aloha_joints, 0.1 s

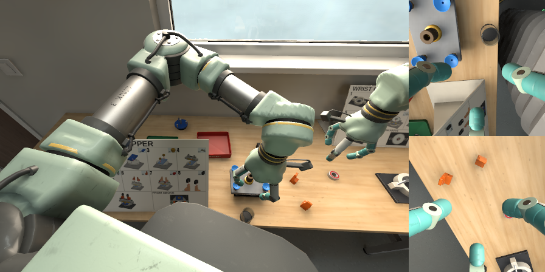R joints 116 38 -127 94 -94 83 -125, 529 -255 1106, -1 0 -100, 84 -54 -1, 60, tips 0 -38 146, 33 19 147, -33 19 146. L joints 99 7 -98 119 -115 96 -53, 341 -35 1082, 0 1 -100, -70 -71 -1, 60, tips 0 38 147, 33 -19 146, -33 -19 146. Torso joints 491. Base. Head 21 49. Camera 100 26 1523, 61 24 -75, 36 -93 0
[1.730, 0.121, -1.719, 2.071, -2.000, 1.668, -0.918, 0.42, 0.000, 0.038, 0.147, 0.033, -0.019, 0.146, -0.033, -0.019, 0.146, 2.023, 0.665, -2.209, 1.643, -1.641, 1.450, -2.184, 0.42, 0.000, -0.038, 0.146, 0.033, 0.019, 0.147, -0.033, 0.019, 0.146, 0.491, 0.000, 0.000, 0.000, 0.369, 0.849]

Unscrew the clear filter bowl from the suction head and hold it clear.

[1.638, 0.033, -1.820, 2.057, -2.102, 1.588, -0.967, 0.42, 0.000, 0.038, 0.147, 0.033, -0.019, 0.146, -0.033, -0.019, 0.146, 2.014, 0.670, -2.196, 1.642, -1.649, 1.458, -1.820, 0.42, 0.000, -0.037, 0.147, 0.033, 0.019, 0.146, -0.032, 0.019, 0.147, 0.491, 0.000, 0.000, 0.000, 0.368, 0.849]
